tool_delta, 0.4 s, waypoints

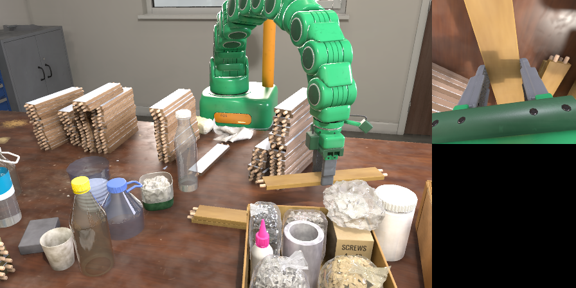R 252 477 815, 0 100 0, 12 0 -99, 47. Camera 569, -1 43 90, 100 3 0

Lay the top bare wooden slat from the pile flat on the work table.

R644434522501501473490
